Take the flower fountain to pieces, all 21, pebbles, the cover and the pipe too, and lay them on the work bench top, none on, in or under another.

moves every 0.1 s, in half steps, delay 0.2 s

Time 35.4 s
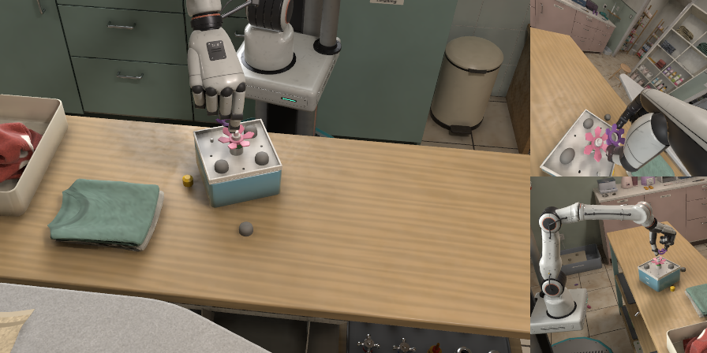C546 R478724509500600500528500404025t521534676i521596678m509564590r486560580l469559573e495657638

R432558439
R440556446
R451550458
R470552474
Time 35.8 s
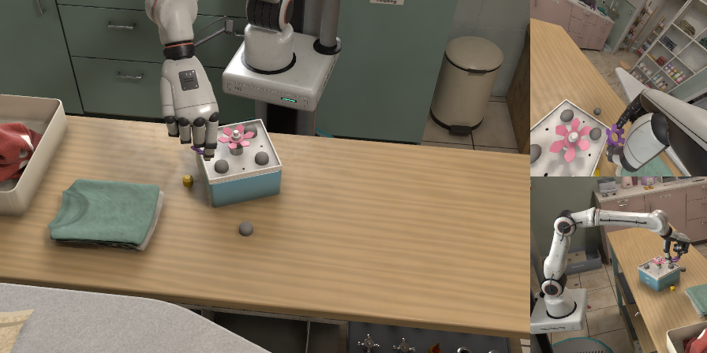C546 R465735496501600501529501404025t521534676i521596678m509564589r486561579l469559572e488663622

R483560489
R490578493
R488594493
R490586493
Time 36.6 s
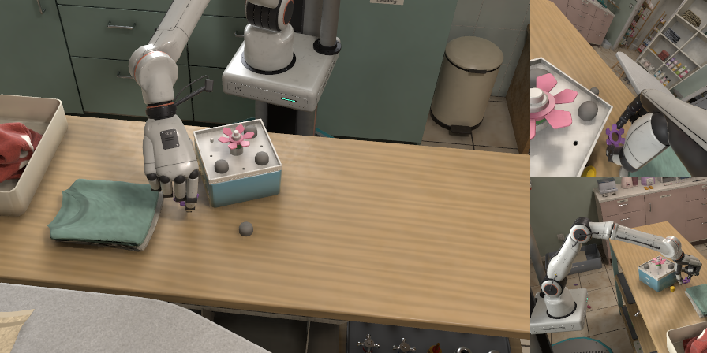C546 R455765487500600501528500404025t521534676i521596678m509564589r486561579l469559572e480672608

Rt500499500i500501500
Rt500499500
Rt500499500i500502500
Rt500498500i500503500
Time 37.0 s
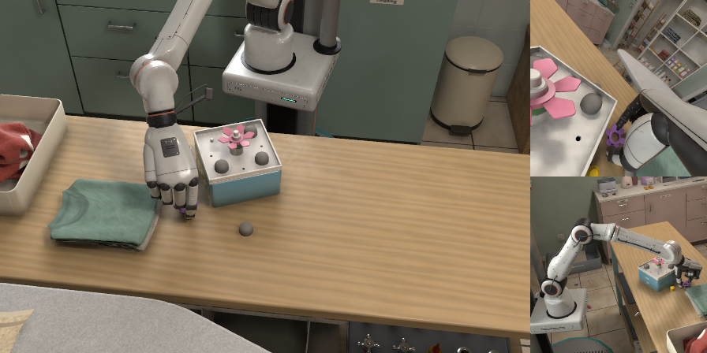C546 R455769487500600500528500404027t521533677i521596678m509564589r486561579l469559572e480672607

Rt500494500i500508500m500499503r500499502l500499502
Rt500493500i500509500m500499508
Rt501493500i500509501m500499508r500497509l500499506
Ri500506501m499500509r500498505l502496506
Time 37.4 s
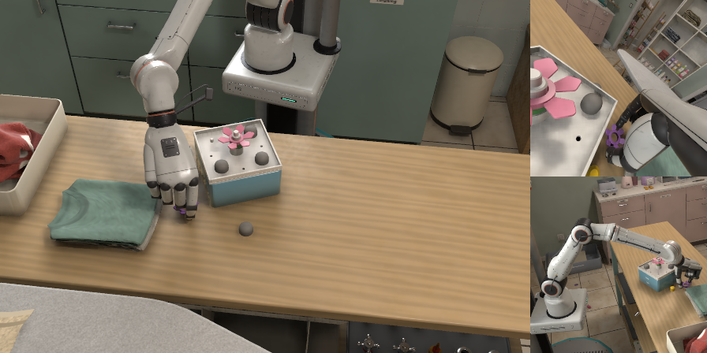C546 R455769487500600500528500404030t521530677i521600677m509564589r486561579l469559572e480672607

Rt501500500i500505501m499499508r500498509l502498508
Rt500502500m500499507r500499507
Rt500503500i500502500m500499504l500501504
Rr500500503l500500503
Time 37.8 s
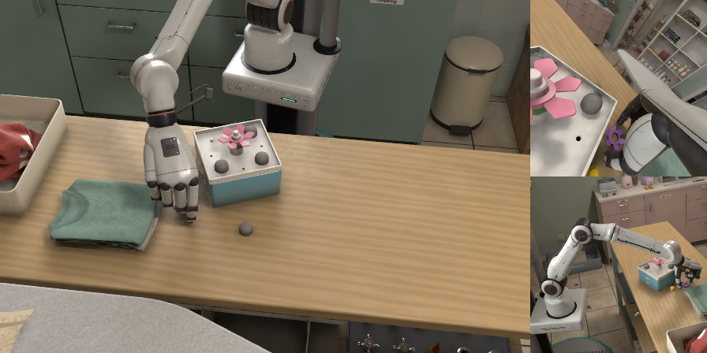C546 R455769487500600500528500404040t521524677i521608678m509563601r486558587l470555580e480672608

Ri500501500m500500501
R500496502t500496500i500504500
R500476502t500492500i500509499
R502452502
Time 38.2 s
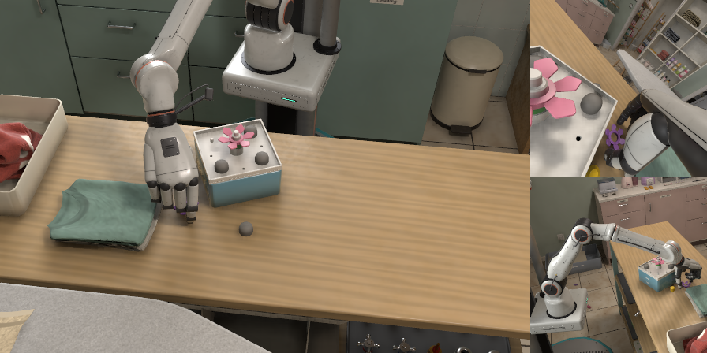C546 R455769487500600500528500404037t522527677i521608678m509562605r486557594l470556585e480672608

R511434511i500503500
R521430522i500498501
R528420528
R532416530
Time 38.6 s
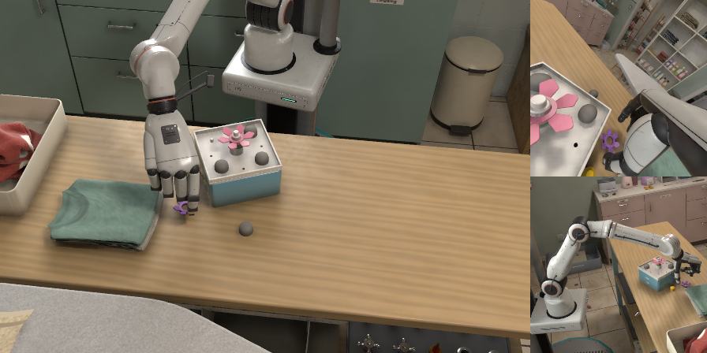C546 R456759488500600499528499404049t521519676i521616678m509562605r486557594l470556585e481670610

R530428528
R528446528
R541454541
R558454554
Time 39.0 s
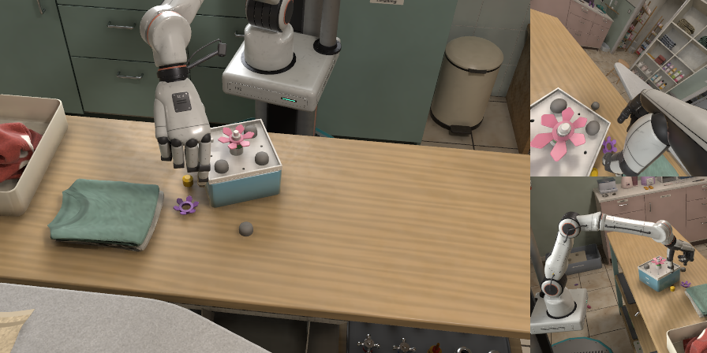C546 R463743494500600499528499404048t521519676i521614678m509562605r486557594l470556585e486664619

R566452563
R566456563
R556464556
R547472545
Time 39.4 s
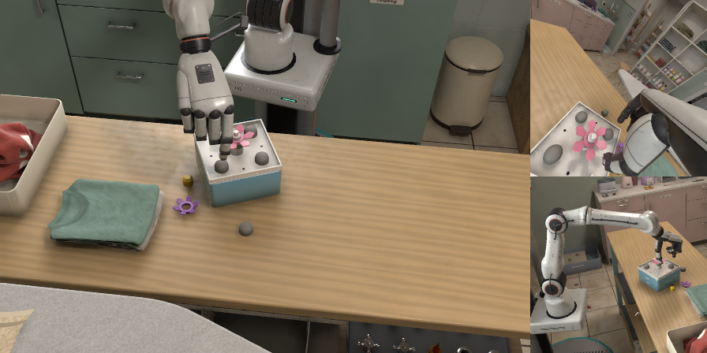C546 R475733506500600499528499404048t521519676i521614678m509562605r486557594l470556585e493659632

R526482528
R507494511
hold
hold
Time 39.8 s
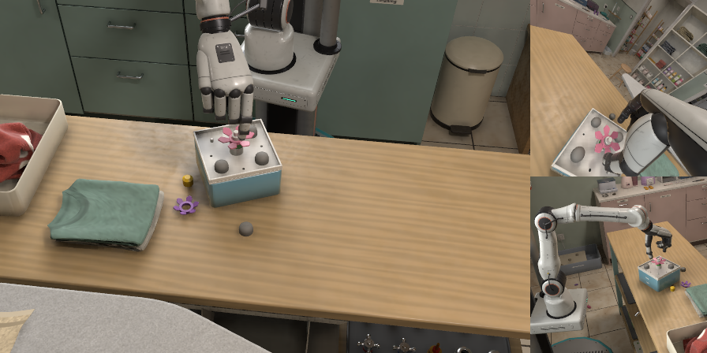C546 R483728514500600499528499404048t521519676i521614678m509562605r486557594l470556585e498656643

hold
hold
hold
R500518502500502500500
R502538502
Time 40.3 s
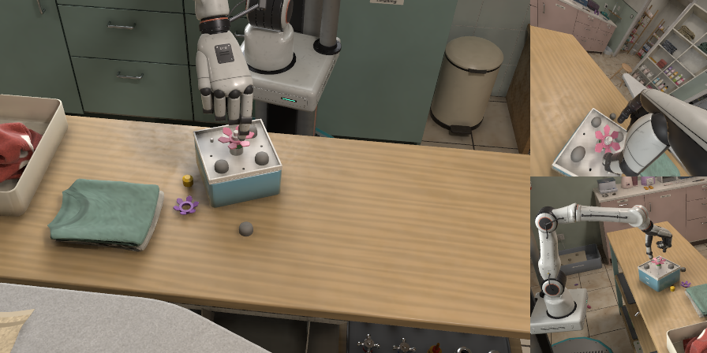C546 R483728513500600500528500404048t521519676i521614678m509562605r486557594l470556585e498656643

R500544502500502500500
R500538502t500503500i500497500
R500528502t500505500i500495500
R500522504t500505500i500495500
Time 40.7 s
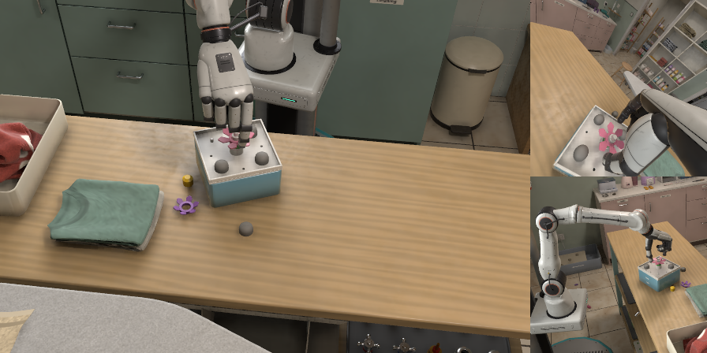C546 R483735513500600500527500404048t521519676i521614678m509562605r486557594l470556585e497656642

R498510502t500505500i500494500
R500502502t500504500i500494500
R500500502t500504500i500494500
Rt500501500i500497499
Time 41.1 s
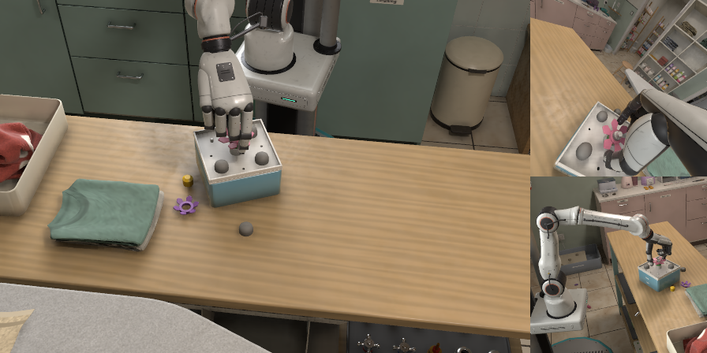C546 R483740513500600500527500404040t522524677i521608678m509562605r486557594l470556585e497656642

Rt500505500i500494499m500500498r500500498l501500498
Rt501509499i501491499m500499495r500500496l501500496
R500500502t501510499i501491499r500500496
Rt501511498i501489498m500500495r500500496l501501496
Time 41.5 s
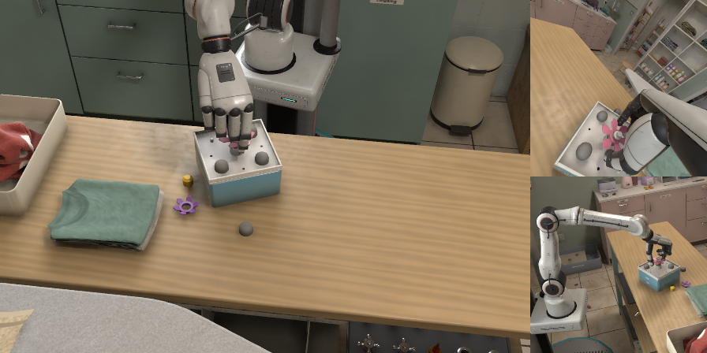C546 R483740513500600500527500404037t521525677i521605678m509562605r486557593l470556584e497656642

Rt501511498i501489498m500500495r500500496l501501496
Rr500500496
Rt501510499m500500496r500501496l500501497
Rm500500496r500501496l500501497
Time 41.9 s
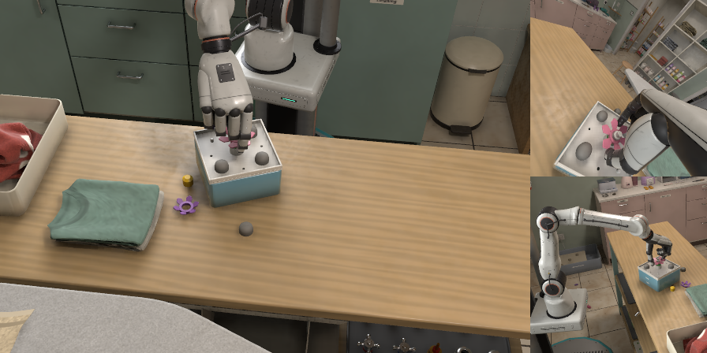C546 R483740513500600500527500404034t521528676i521603678m509562598r486557588l470557579e497656642

R500494502
R500472502m500501496r499501496l500501497
R500444502
R506430506
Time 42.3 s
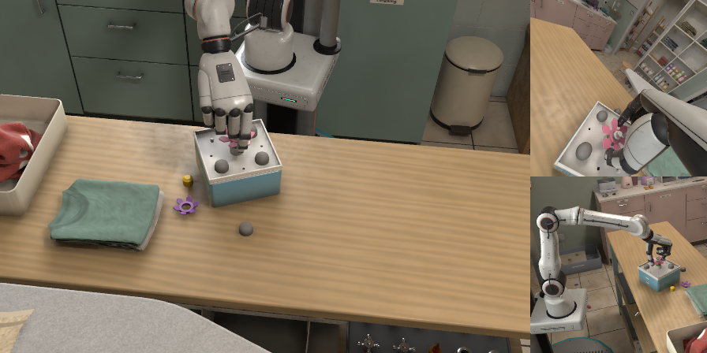C546 R483740513500600500527500404033t521528677i521603678m509561593r486558583l470558575e497656642

R511432509m500502498r500502499l500501499
R525452514
R539472521
R554506532r499502499
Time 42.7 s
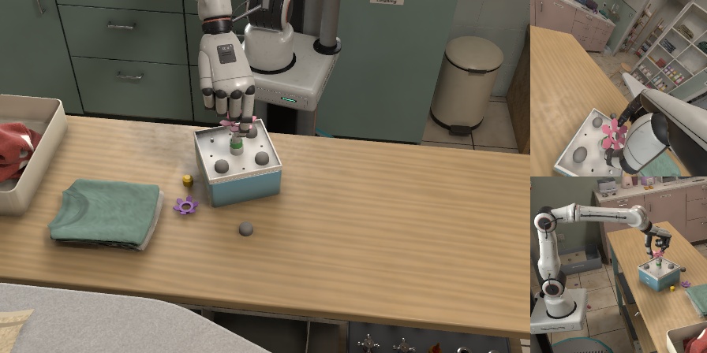C546 R484728514500600500527500404034t521528677i521603678m509563590r486559580l469559573e498656644

R563534539
R575552543
R579556544
R577554544
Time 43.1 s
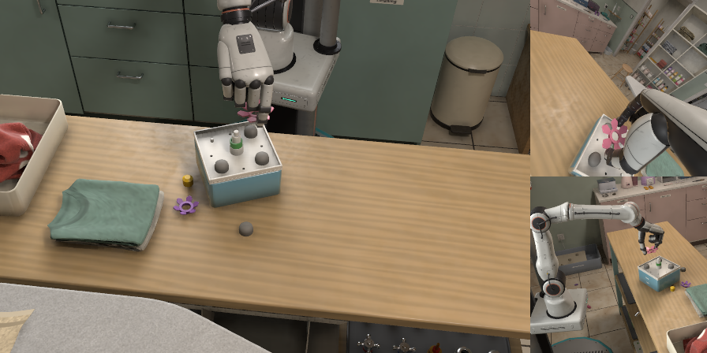C546 R496728520500600500527500404035t521528677i521603678m509564589r485561580l469560572e501655652

R565552539
R548558528
R533570520
R529584518
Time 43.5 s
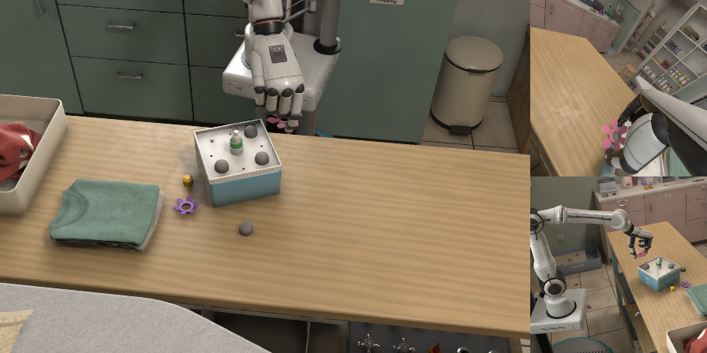C546 R512740529499600500527500404035t521528677i521603678m509564589r485561580l469560572e502655661

R531592518
R529582518
R521564514
R511544509
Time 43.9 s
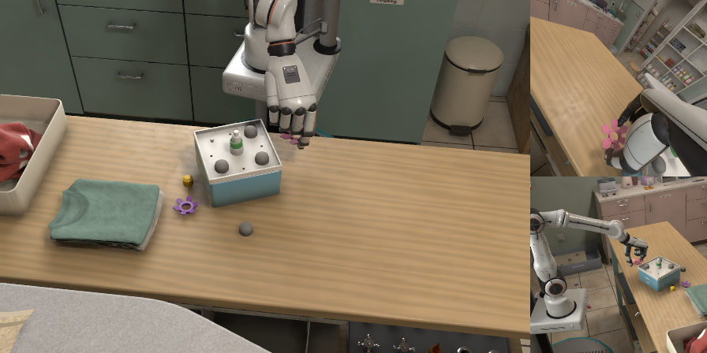C546 R519757533500600501527501404035t521528677i521603678m509564589r485561580l469560572e501655659

R502532504t501508499i501493499
R500516502t500503500i500497500
Rt500499500i500501500
Rt500499500i500502500
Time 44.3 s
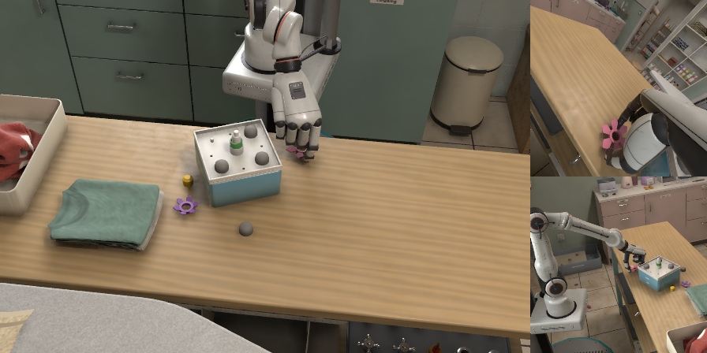C546 R522769535500600500527500404035t521527677i521603678m509564589r485561580l469560572e501655656

Rt500499500i500503500
Rt500498500i500503500
Rt500494500i500507500m500499502r500499502l500499502
Ri500508500m500499508r500500505l500500504
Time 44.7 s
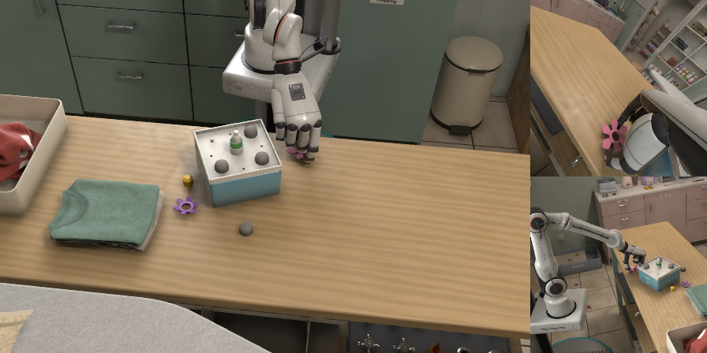C546 R522769535500600500527500404038t521525677i521605678m509564589r485561580l469560572e501655656

R498500502t500495500i500508501m500499508r500499506l500498505
Rt500497500m500500509r500499504l501497508
Rt500499500m500499508r501496506
Rt500502500m500499507r500498506l501500504
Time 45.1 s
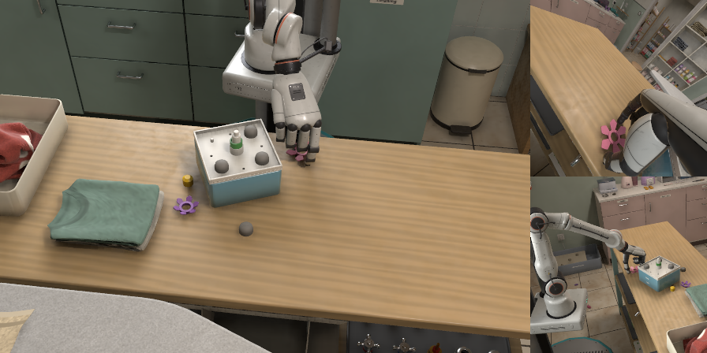C546 R522769535500600500527500404047t521520677i521612678m509563597r485560585l468558577e501655656

Ri500502500r500499506l501500502
Rm500500502r500500503l501500502
Rr500500502
R498496500i500501499l501499501
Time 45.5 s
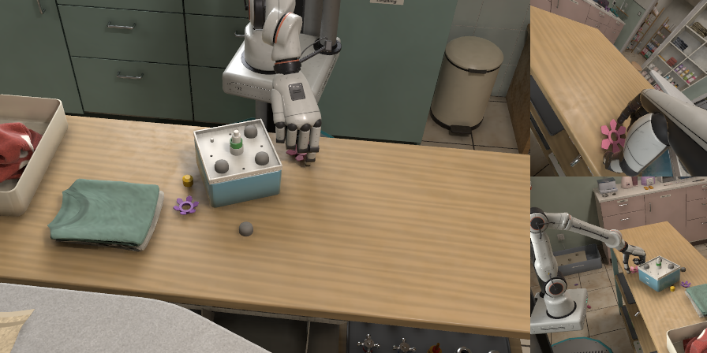C546 R522769535500600500527500404045t521521677i521613678m509562605r486557592l469556583e501655656

R498476500r500500501
R496454500i500499500
R486444493i500498500
R473444486500498500500t500503500i500497500
R456436477500494500500t500509500i500493500
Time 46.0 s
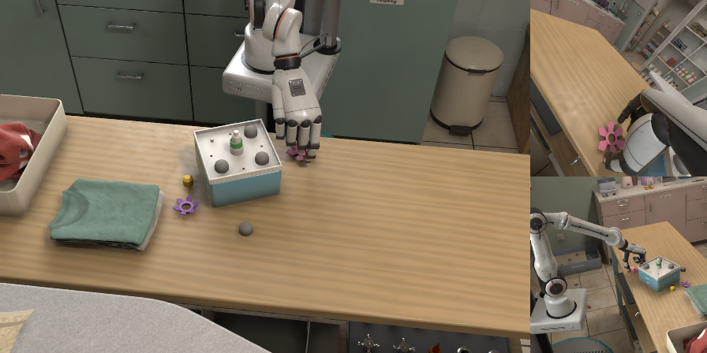C546 R522764535500600500527500404045t521521677i521614678m509562605r486557594l470555584e501655658

R442428472502492500500t500512500i500488500
R436424467502490500500t500510500i500489500
R436430465502490500500t500502500i500498500
R434442465500490500500t500506499i500495499m500500497r500500497l500501497
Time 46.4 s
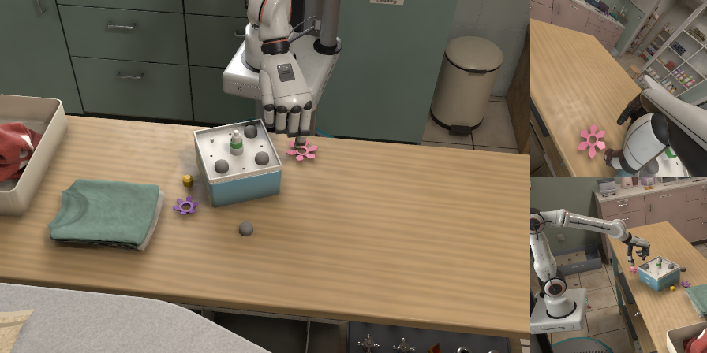C546 R514750530500600500530500405034t521529677i521606678m509562605r486557594l470555584e501655659

R428450463500490500500t500499500i500501500m500500501r500500501l500500501
R425458461500490500500t500503500i500496500m499500500r499500500l501500500
R421456458500490502500t500499500i500500501m500500502r500500502l500500502
R430460465500492502500t500502500i500499500
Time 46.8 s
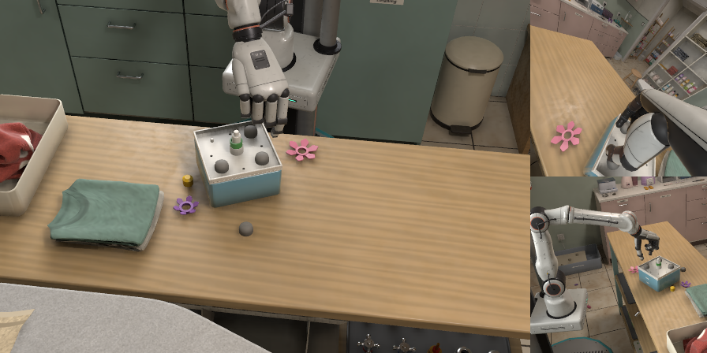C546 R499737522500600500538500407024t521535676i522599677m509562604r486557592l470556583e500655651

R444468472500494500500t500506499i500495499m500500498r500500498l500500498
R467482486500496500500t500501500i500498500m499500500r499500500l501500500
Rt500504499i500495499m500500499r500500498l501500499
Rt500496501i500501501m500500502r500500501l500500501
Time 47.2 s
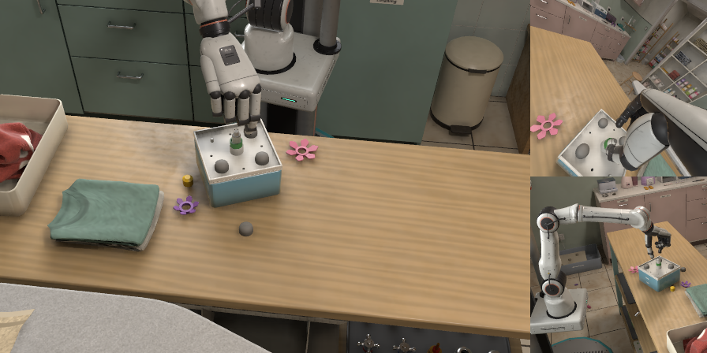C546 R485729514500600500544500410023t521536676i522599678m509562605r486557593l469556584e496657640

Ri499501500
Rl500500501
Rt500499500
hold
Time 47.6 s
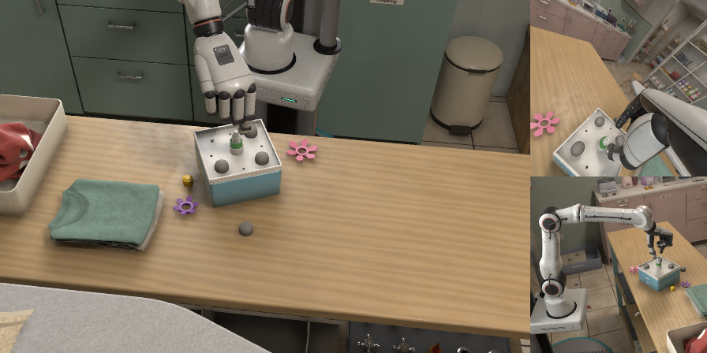C546 R483729513500600500545500411023t521536677i522598678m509562605r486557593l469556584e496657639

hold
R500522502
R500546502
R500556502
R500546502t500504500i500498500
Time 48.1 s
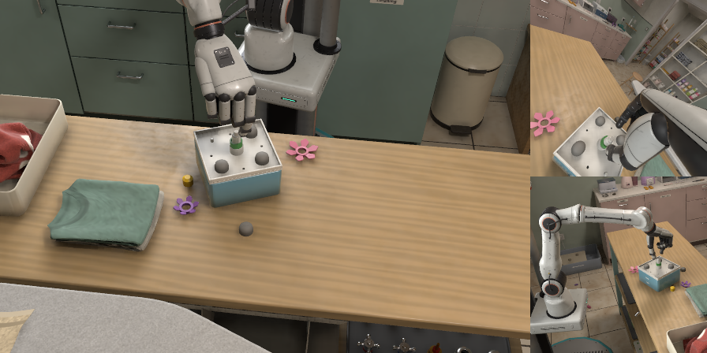C546 R483732513500600500545500411024t521535677i521598678m509562605r486557593l469556585e496657639

R500534504t500506500i500496500
R500524504i500496500
R500514502t500505500i500496500
Rt500505500i500496500
